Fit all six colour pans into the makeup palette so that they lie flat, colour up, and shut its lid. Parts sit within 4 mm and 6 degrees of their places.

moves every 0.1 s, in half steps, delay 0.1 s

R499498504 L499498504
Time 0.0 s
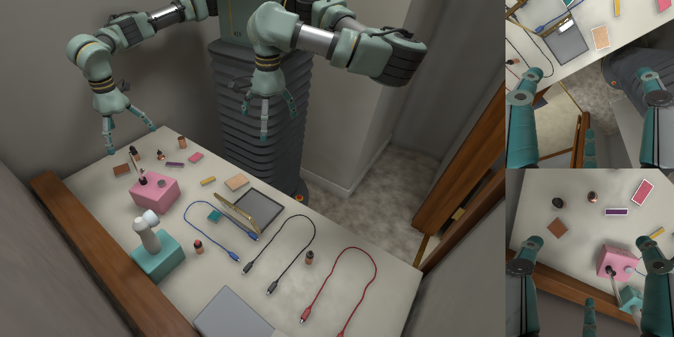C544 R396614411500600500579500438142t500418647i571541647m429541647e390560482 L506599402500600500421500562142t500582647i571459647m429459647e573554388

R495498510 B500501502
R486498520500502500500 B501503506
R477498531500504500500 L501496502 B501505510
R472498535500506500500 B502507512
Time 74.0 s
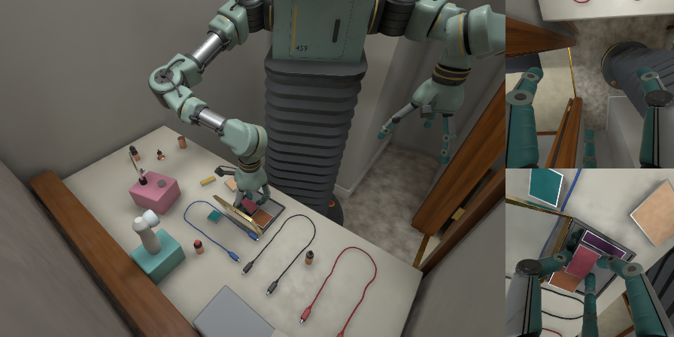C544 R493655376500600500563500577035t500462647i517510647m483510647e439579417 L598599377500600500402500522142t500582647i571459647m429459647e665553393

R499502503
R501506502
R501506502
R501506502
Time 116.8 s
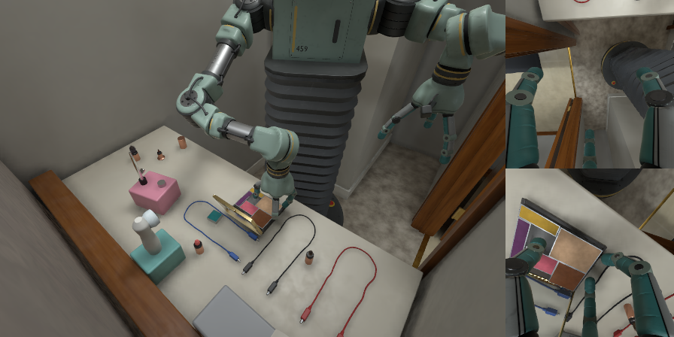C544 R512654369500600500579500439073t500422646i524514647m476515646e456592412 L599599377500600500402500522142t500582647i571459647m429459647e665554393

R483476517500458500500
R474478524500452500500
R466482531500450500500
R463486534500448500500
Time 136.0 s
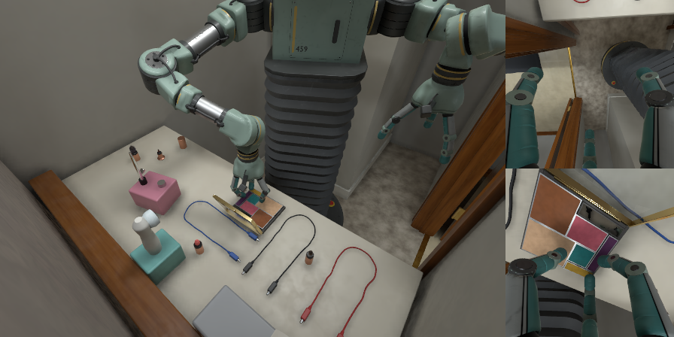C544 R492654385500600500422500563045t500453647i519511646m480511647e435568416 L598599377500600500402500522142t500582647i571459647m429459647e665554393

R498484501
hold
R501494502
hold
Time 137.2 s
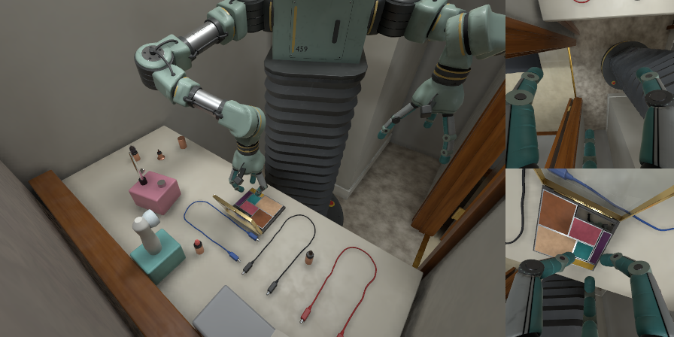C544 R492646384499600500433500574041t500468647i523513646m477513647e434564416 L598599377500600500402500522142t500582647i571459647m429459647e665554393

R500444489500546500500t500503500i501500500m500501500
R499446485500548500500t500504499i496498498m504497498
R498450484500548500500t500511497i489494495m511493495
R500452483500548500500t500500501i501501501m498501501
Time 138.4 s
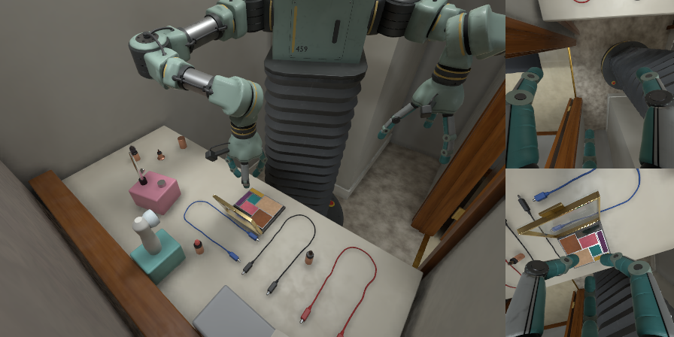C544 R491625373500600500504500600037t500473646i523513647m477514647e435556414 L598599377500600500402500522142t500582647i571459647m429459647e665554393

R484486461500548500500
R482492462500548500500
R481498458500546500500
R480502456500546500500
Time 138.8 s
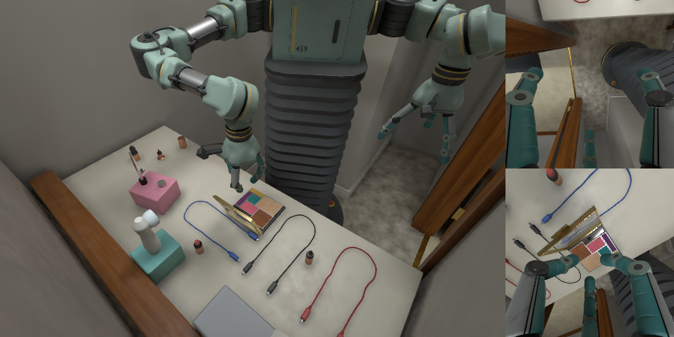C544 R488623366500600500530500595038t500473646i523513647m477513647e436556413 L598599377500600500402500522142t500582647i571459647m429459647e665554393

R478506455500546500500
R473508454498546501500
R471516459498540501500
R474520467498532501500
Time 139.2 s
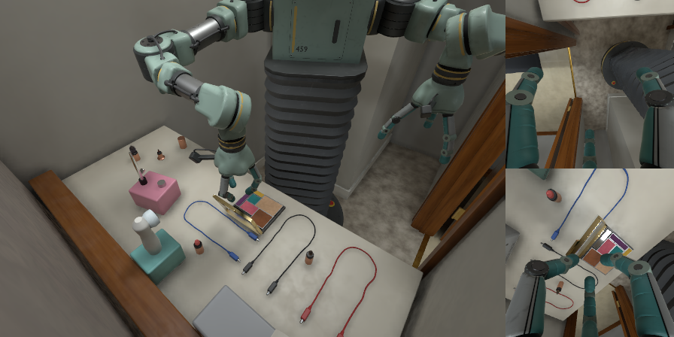C544 R485625359500600501553500585038t500473646i523513647m477513647e438558411 L598599377500600500402500522142t500582647i571459647m429459647e665554393

R483518481500520500500
R490510491
hold
hold
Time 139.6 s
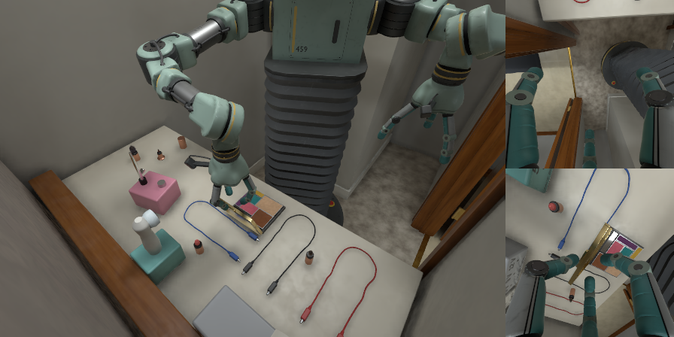C544 R482627355500600501563500578038t500473646i523513647m477513647e440560411 L598599377500600500402500522142t500582647i571459647m429459647e665554393

hold
R501502502
R501506502
R501514504
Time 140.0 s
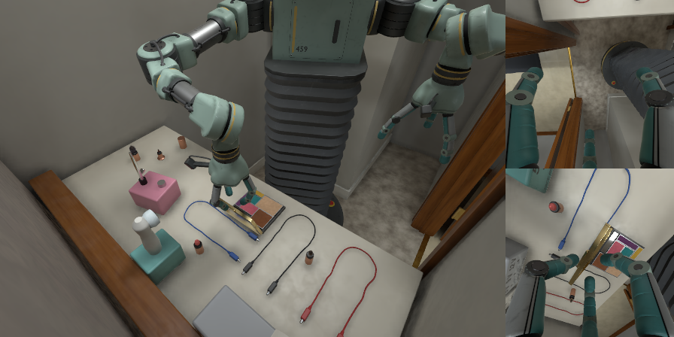C544 R482628355500600501563500578038t500473646i523513647m477513647e440560411 L598599377500600500402500522142t500582647i571459647m429459647e665554393

R501520504
R502524506
R502526506
R503524509
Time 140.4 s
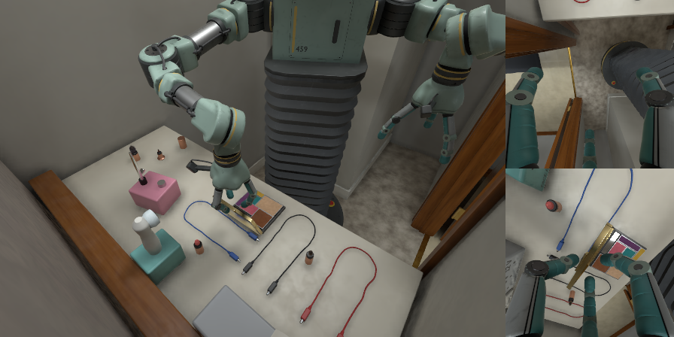C544 R483631355500600501563500578038t500473646i523513647m477513647e440562411 L598599377500600500402500522142t500582647i571459647m429459647e665554393

R504524511
R506518511
R506514511
hold
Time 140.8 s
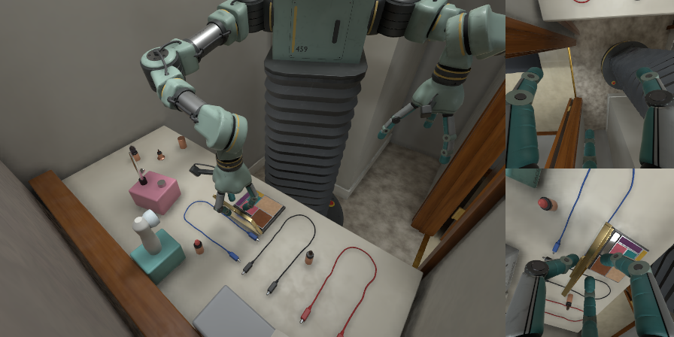C544 R483635356499600501563500578038t500473646i523513647m477513647e440565411 L598599377500600500402500522142t500582647i571459647m429459647e665554393

R502502506
hold
hold
hold
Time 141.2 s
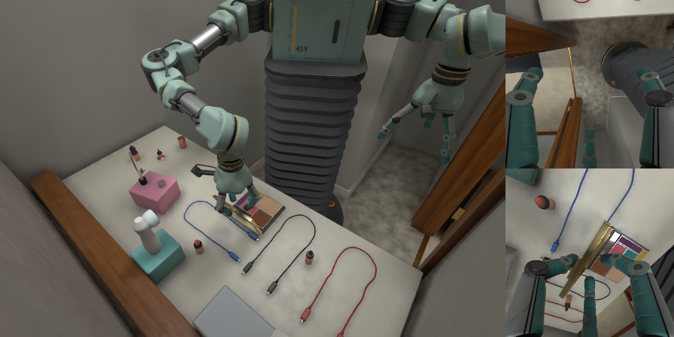C544 R484636357500600501563500578038t500473646i523513647m477513647e440565411 L598599377500600500402500522142t500582647i571459647m429459647e665554393

R503498508
R507496513498500501500
R511494519
R515492524496500501500t500501501
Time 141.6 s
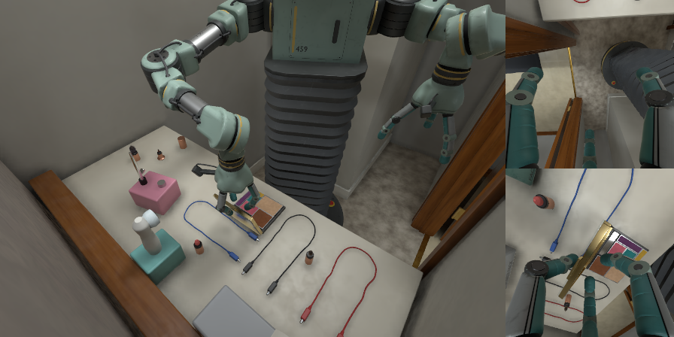C544 R484636358499600500563500578038t500473646i523513647m477513647e440565411 L598599377500600500402500522142t500582647i571459647m429459647e665554393

R518490528
R521490529496500501500t500501500
R521488529
R521488529497500503500
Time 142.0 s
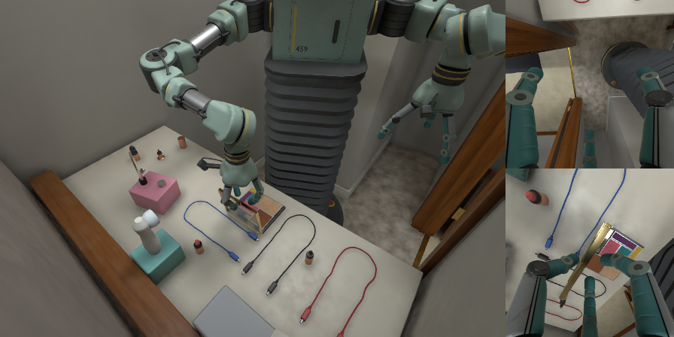C544 R487635361499600498563502578038t500473647i523513647m477513647e439565412 L598599377500600500402500522142t500582647i571459647m429459647e665554393

R521490529497500503500
R521494529495500504500
R521496529493500505500
R521498531491500505500
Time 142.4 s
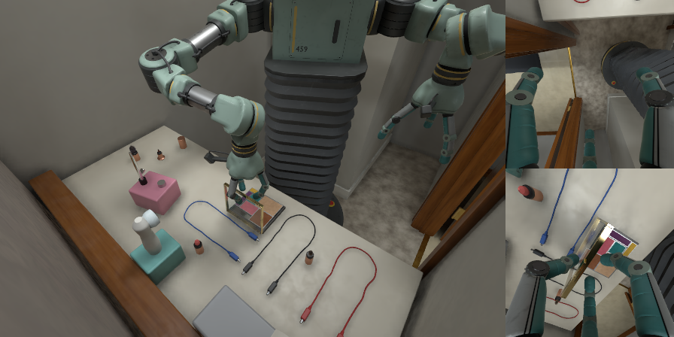C544 R491634365497600496563505578038t500473647i523513647m477513647e439565412 L598599377500600500402500522142t500582647i571459647m429459647e665554393

R521500531492500507500
R521502529492500507500
R521504529492500507500
R521506529492500507500
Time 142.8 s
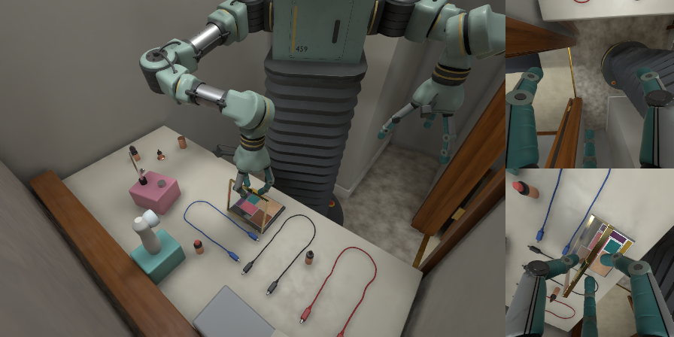C544 R494634370493599492562511577038t500473647i523513647m477513647e439565412 L598599377500600500402500522142t500582647i571459647m429459647e665554393

R521508529491500505500
R518508528491500505500
R515508524493500505500
R512508521495500504500
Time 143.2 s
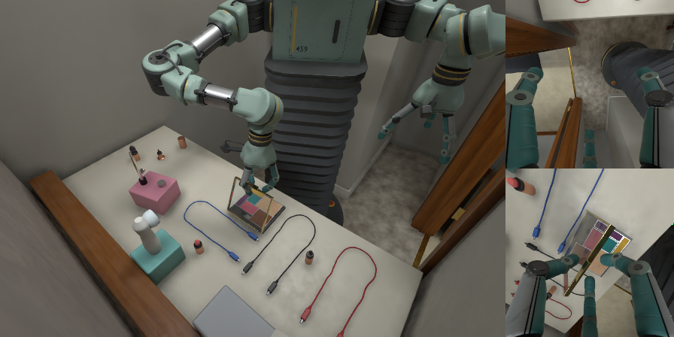C544 R497636373490599487562517577038t500473647i523513647m477513647e440566412 L598599377500600500402500522142t500582647i571459647m429459647e665554393

R507506514497500503500
hold
hold
hold
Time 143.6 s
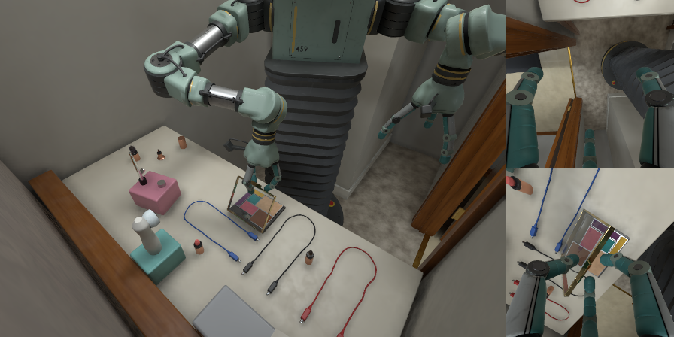C544 R498637375488598485562519576038t500473647i523513647m477513647e441567411 L598599377500600500402500522142t500582647i571459647m429459647e665554393

R503500508
R507502513498500501500
R513508519
R519512523497500503500
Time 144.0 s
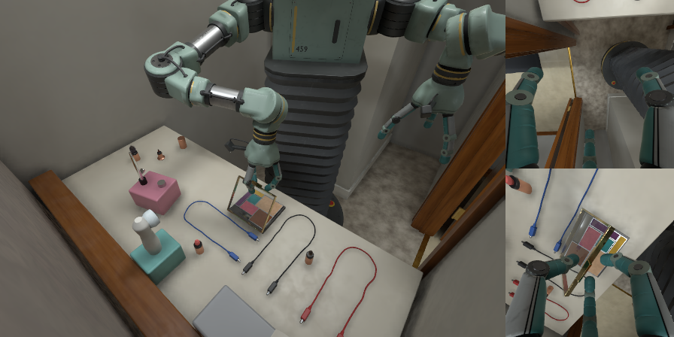C544 R499637376488598485562519576038t500473647i523513647m477513647e442567411 L598599377500600500402500522142t500582647i571459647m429459647e665554393

R521516529497500503500
R521518531495500504500
R519522529e518506490
R518524528496500501500
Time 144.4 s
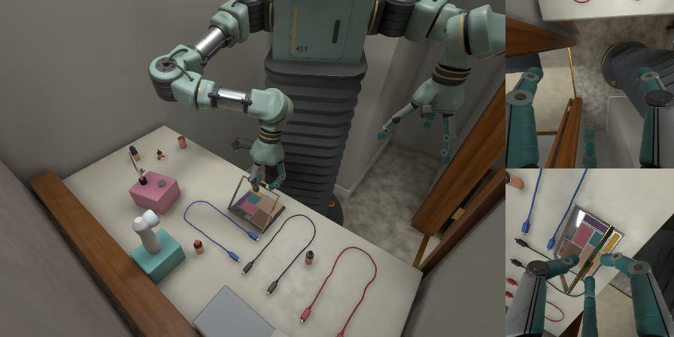C544 R502640380486598483561522576038t500473647i523513647m477513647e444570410 L599599377500600500402500522142t500582647i571459647m429459647e665554393

R517526526496500501500e521500486
R517526526e521500486
R517528524499500503500e524498485
R517528524
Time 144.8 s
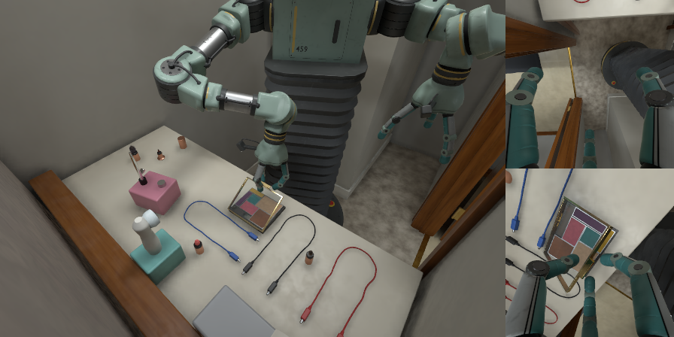C544 R505644384485597481561524576038t500473647i523513647m477513647e447570408 L598599377500600500402500522142t500582647i571459647m429459647e665554393

R514528521e520508491
R511530519
R508528516e514508493
R507528514
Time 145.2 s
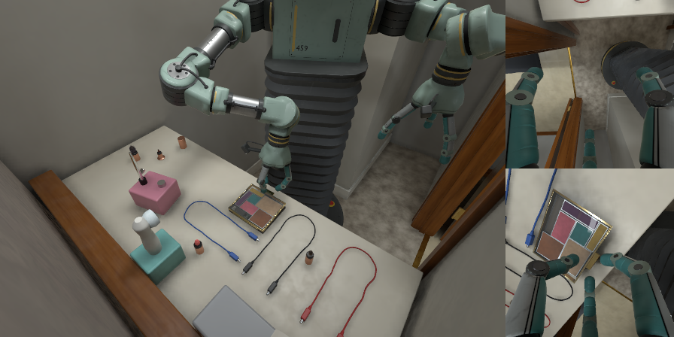C544 R508649387484597481561524576038t500473647i523513647m477513647e450571406 L599599377500600500402500522142t500582647i571459647m429459647e665553393

R507524513e511506496
R506522511
R503520508
R502518506
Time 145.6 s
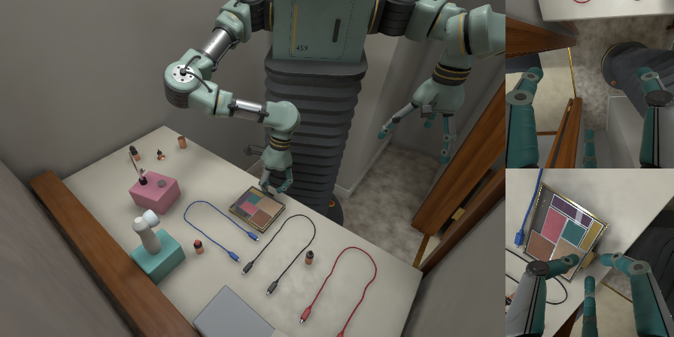C544 R509653388484597481561524576038t500473647i523513647m477513647e452572405 L598599377500600500402500522142t500582647i571459647m429459647e665553393

R499512504
R499506503
hold
R499500503
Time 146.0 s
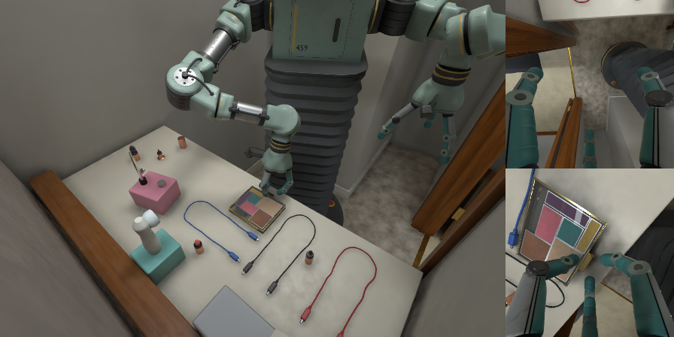C544 R509656389484597481561524576038t500473647i523513647m477513647e453574406 L598599377500600500402500522142t500582647i571459647m429459647e665553393

hold
hold
R499500503
hold
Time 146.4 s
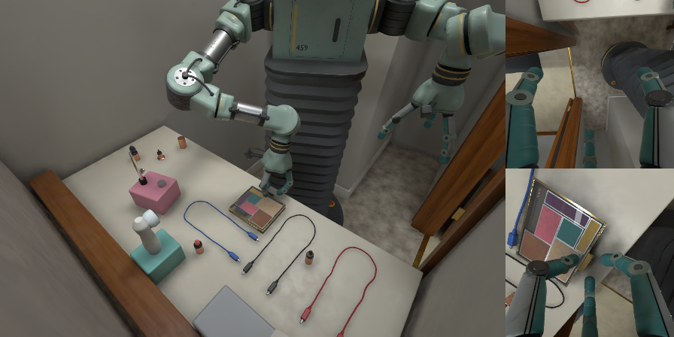C544 R509656389484597481561524576038t500473647i523513647m477513647e453574406 L599599377500600500402500522142t500582647i571459647m429459647e665553393

R499502503
hold
R499502504
R499502503
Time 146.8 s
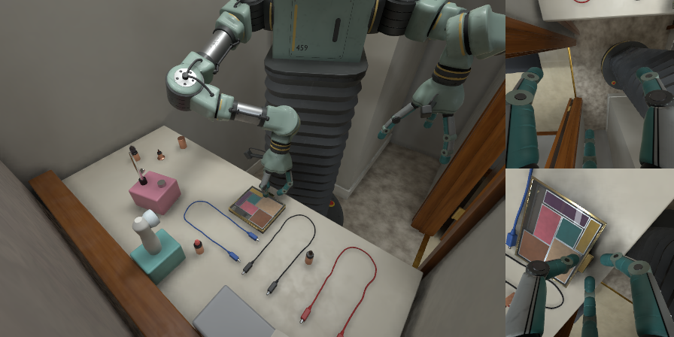C544 R509657389484597482561524576038t500473647i523513647m477513647e453575406 L599599377500600500402500522142t500582647i571459647m429459647e665553393

R499502503
R499504503
hold
hold
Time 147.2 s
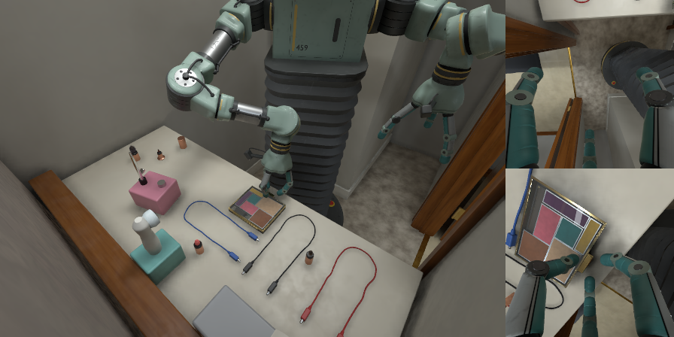C544 R509657389484597481561525575038t500473647i523513647m477513647e453575406 L599599377500600500402500522142t500582647i571459647m429459647e665553393

R499498503
R499492504
R501482504
R501474502
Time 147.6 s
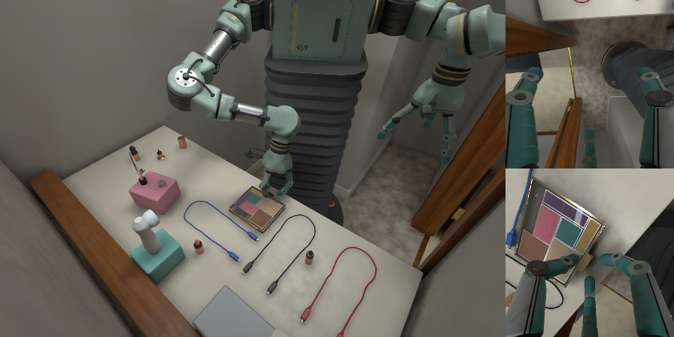C544 R509657389484597481561524576038t500473647i523513647m477513647e453575406 L599599377500600500402500522142t500582647i571459647m429459647e665553393

R501468502
R499468504
R499472504
R499478503
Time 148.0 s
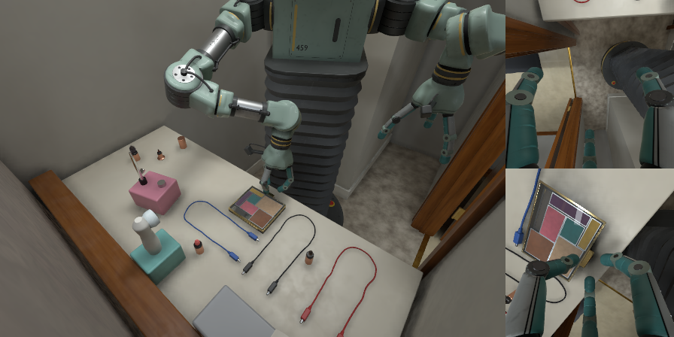C544 R509652389484597481561524576038t500473647i523513647m477513647e453572405 L599599377500600500402500522142t500582647i571459647m429459647e665553393

R499486503
hold
hold
hold
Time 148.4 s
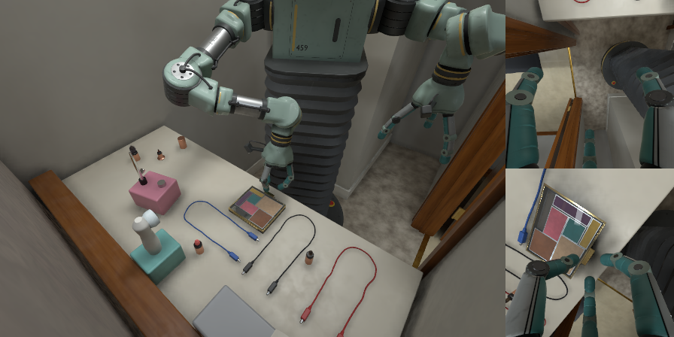C544 R509650389484597481561524576038t500473647i523513647m477513647e452571405 L599599377500600500402500522142t500582647i571459647m429459647e665553393

R493482509t500496500i503502500m497502500
R484466514t500488500i510506500m489506500
R469444526t500480500i517510500m483510500
R458434536501500497500t500475500i522513500m478513500
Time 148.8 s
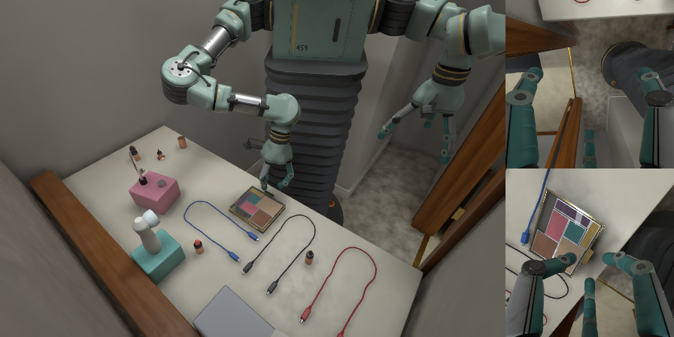C544 R508647390484597481561524576052t500465647i529517647m471517647e451569405 L599599377500600500402500522142t500582647i571459647m429459647e665553393

R445432543504504494500t500474500i524514500m477514500
R436438546511508490500t500475500i524514500m476514500
R427444547516512486500t500474499i524514499m476514499e406462569
R419450547517512483500t500484500i517510499m483510499
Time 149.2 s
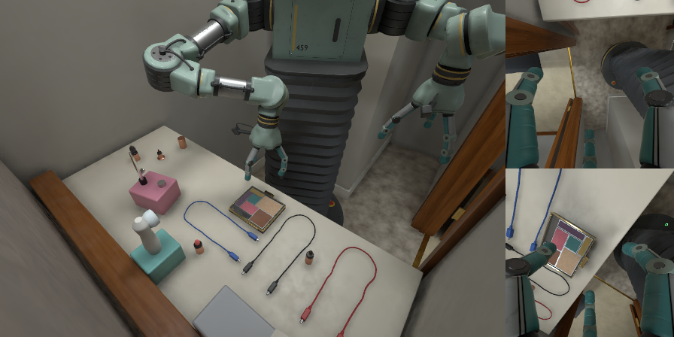C544 R500637396487598485563520575118t500433647i558533648m442534648e442562410 L599599377500600500402500522142t500582647i571459647m429459647e665553393

R413458549519512483500
R410466551517512483500t500495500
R417478546516512486500
R430486537513510489500t500499499
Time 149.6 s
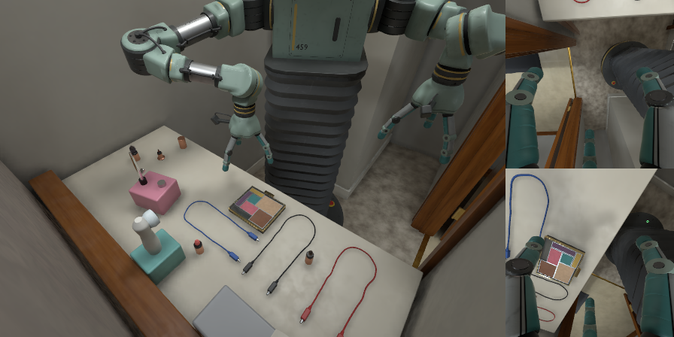C544 R487631404496600495570506572142t500418647i571541647m429541647e425558424 L598599377500600500402500522142t500582647i571459647m429459647e665553393

R455494524t500501500
R477498512
hold
hold
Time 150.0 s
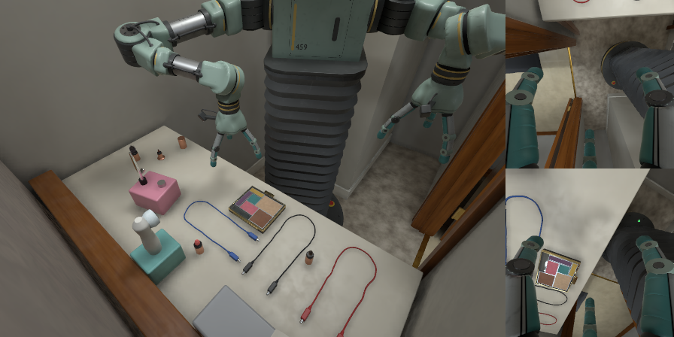C544 R479630408500600500572500569142t500418647i571541647m429541647e417556436 L598599378500600500402500522142t500582647i571459647m429459647e665553393

hold
hold
hold
hold
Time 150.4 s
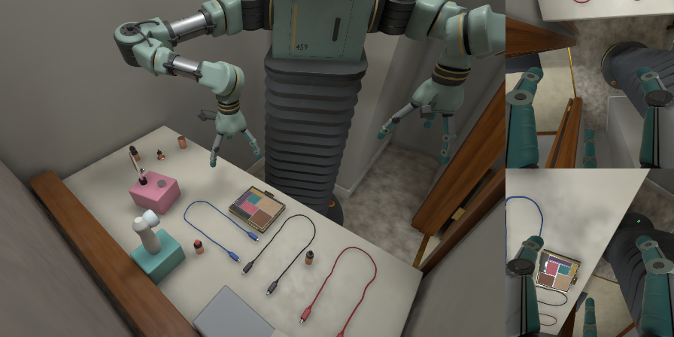C544 R479630408499600500572500569142t500418647i571541647m429541647e417556436 L598599377500600500402500522142t500582647i571459647m429459647e665553393

hold
hold
hold
hold
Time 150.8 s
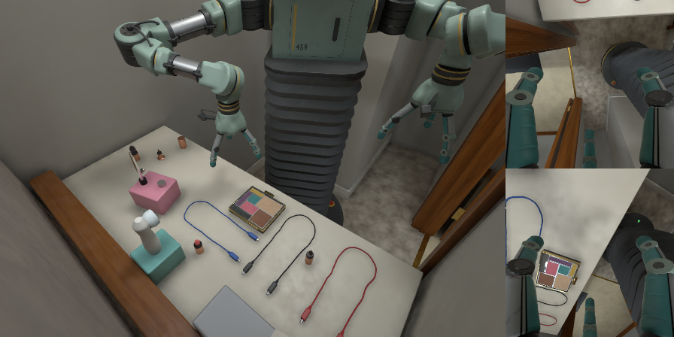C544 R479630408499600500572500569142t500418647i571541647m429541647e417556436 L598599377500600500402500522142t500582647i571459647m429459647e665553393

hold
hold
hold
hold
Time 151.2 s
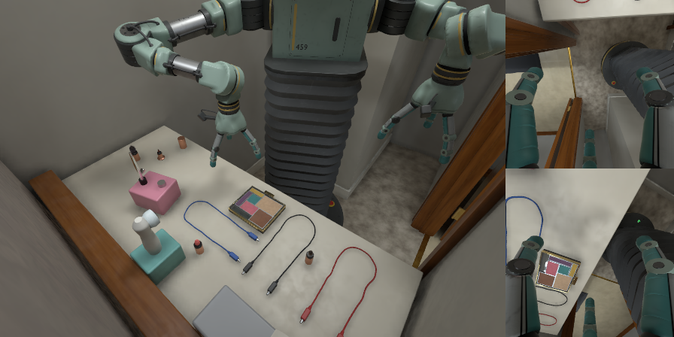C544 R479630408499600500572500569142t500418647i571541647m429541647e417556436 L598599377500600500402500522142t500582647i571459647m429459647e665553393

hold
hold
hold
hold
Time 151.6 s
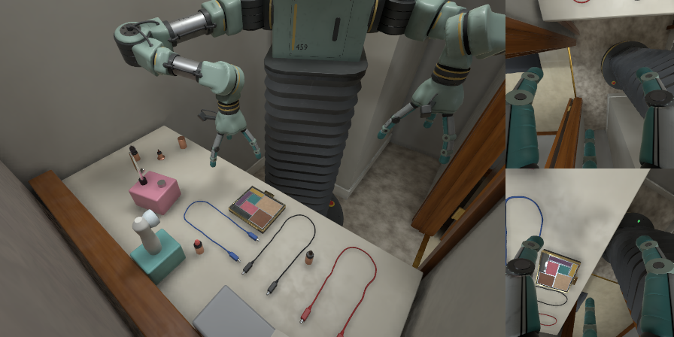C544 R479630408499600500572500569142t500418647i571541647m429541647e417556436 L598599377500600500402500522142t500582647i571459647m429459647e665553393

done
